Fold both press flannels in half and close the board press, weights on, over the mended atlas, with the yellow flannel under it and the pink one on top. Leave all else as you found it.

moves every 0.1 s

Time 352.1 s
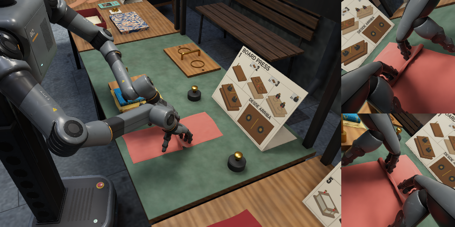C540 R503718458490599492570513570096t517487622i529606623m506606625r482607621e428637388 L491718487487599500401487499096t517513622i529394623m506394625r482393621e419647558

R497501498m500497501 L496501498
R498501499
Lm500502501
Rm500497501 L499500500
hold
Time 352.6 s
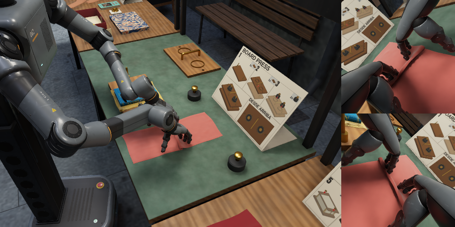C540 R502718458491599492570512571096t517487622i529606623m506607625r482607621e428637388 L490718487487599500401487499096t517513622i529394623m506393625r482393621e418647558

hold
hold
hold
hold
Lm500502500
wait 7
Rm500498500
hold
hold
Lm500501501
hold
hold
hold
hold
hold
hold
Rm500497501 Lm500501500
hold
hold
hold
hold
Lm500501500
hold
hold
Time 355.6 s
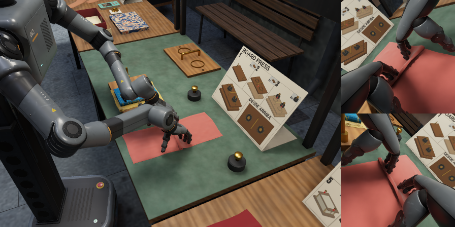C540 R502718458490599492570512570096t517487622i529606623m506607625r482607621e428637388 L490718487487599500401487499096t517513622i529394623m506393625r482393621e418647558

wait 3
L500501500
R500501500 L501501500
R502501501 L502501501
R504501501 L503501501
R505501502 L505502502
R507501502m500500501 L507502503
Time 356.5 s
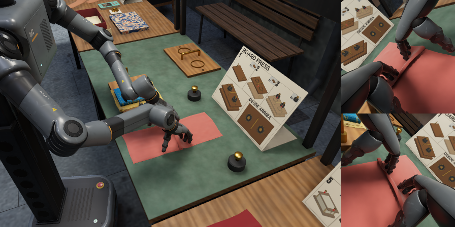C540 R503718458490599492570513571096t517487622i529606623m506604625r482607621e429637389 L491718487487599500401487499096t517513622i529394623m506396625r482393621e419647557

R508502502m500502500 L508502504m500498500
R510502502m500504499 L509502504m500496499
R510502503m500506499 L509502505
R510502504m500507499 L509503505m500495499
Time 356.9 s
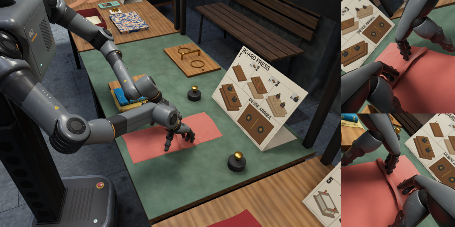C540 R506718459490599492570513571096t517487622i529606623m506602625r482607621e431637391 L494718488487599500401487499096t517513622i529394623m506396624r482393621e420646557

R510501504m500508499 L509502505m500495500
R510502504m500509499 L509502505m500494500
R510502504m500507499 L510503505m500494500
R508502503m500507499 L509503505m500494499
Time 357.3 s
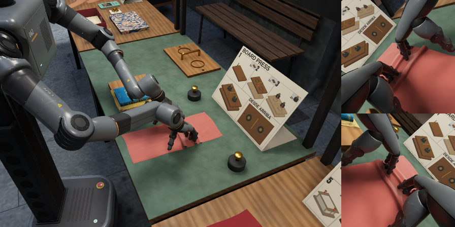C540 R509718461490599492570513571096t517487622i529606623m506605625r482607621e433637394 L497718489487599500401487499096t517513622i529394623m506395625r482393621e421645556

R508502503m500507499 L508503504m500493499
R507502503m500507499 L507503504m500493499
R506502503 L505503503m500493499
R504502501 L504503502
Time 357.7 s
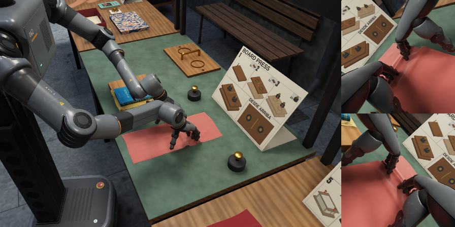C540 R511718461490599492570512571096t517487622i529606623m506607625r482607621e434637397 L499718490487599500401487499096t517513622i529394623m506394625r482393621e421645556

Lm500492499
hold
hold
Rm500504499
hold
hold
Rm500503499 Lm500492498
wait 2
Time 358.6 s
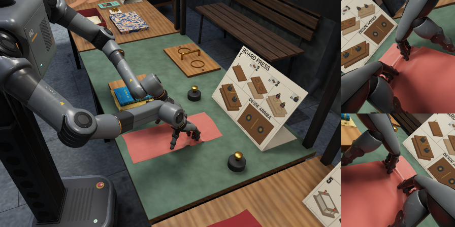C540 R511718462490599492570513571096t517487622i529606623m506608624r482607621e434637397 L500718490487599500401487499096t517513622i529394623m506392624r482393621e421645556

R502501500m500502500 Lm500494499
hold
L502502501m500495499
R502500500 L502501501
R501498500m500501500 L501499501501500501500
R500496500499500500500 L500497500m500496500
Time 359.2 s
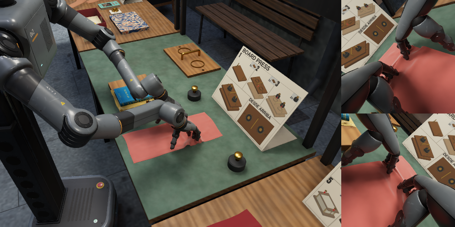C540 R512717462490599491570513571096t517487622i529606623m506609624r482607621e434637396 L500718491487599501401487499096t517513622i529394623m506387623r482393621e422645556

R498496499m500499500 L497496498m500501500
R495497498m500498500 L494496498m500505501
R494498498 L493498497500499500500
R494500498 L493499496m500504501
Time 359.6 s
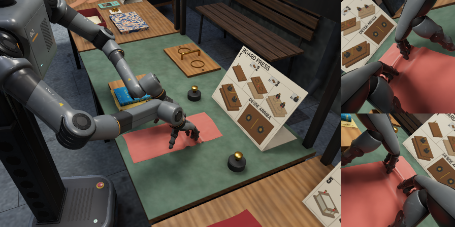C540 R510716461490599491570513570096t517487622i529606623m506608624r482607621e433637395 L498716489487599500401487498096t517513622i529394623m506391624r482393621e421645556

R496502498 L494502497
R498504498 L496505499
R499504499 L498505499
L499503499
